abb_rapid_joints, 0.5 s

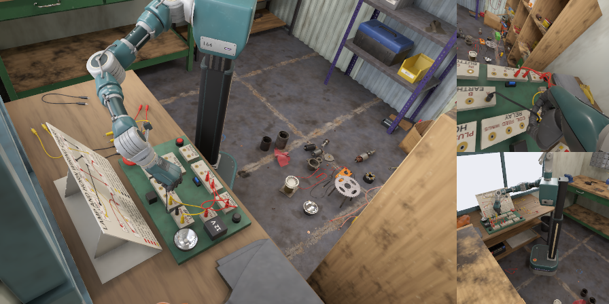R joints 64 27 -71 69 99 -68 -63, 582 -16 873, 0 0 -100, -8 100 0, 0, tips 18 40 106, 19 50 107, 7 45 65, -10 42 57, -22 41 52. Torso joints 723. Base. Camera 1211 182 1791, -67 -3 -74, -19 97 14
MoveAbsJ [64.1,27.0,-71.4,69.2,98.7,-68.1,-63.0], vmax, fine, tool0;
g_MoveTo 0.0;
Set_thumb [17.5,39.6,106.3];
Set_index [19.4,49.7,107.4];
Set_middle [6.5,44.7,64.5];
Set_ring [-10.1,42.1,57.2];
Set_little [-21.6,40.9,52.4];
Set_torso [723.4];
Set_base [0.0,0.0,0.0];

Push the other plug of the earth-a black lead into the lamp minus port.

MoveAbsJ [65.3,26.0,-71.0,67.9,98.9,-69.2,-62.7], vmax, fine, tool0;
g_MoveTo 0.3;
Set_thumb [17.5,43.2,104.1];
Set_index [19.9,46.4,105.5];
Set_middle [6.5,44.8,64.5];
Set_ring [-10.6,41.6,57.6];
Set_little [-21.1,40.6,52.7];
Set_base [-0.1,0.0,0.0];
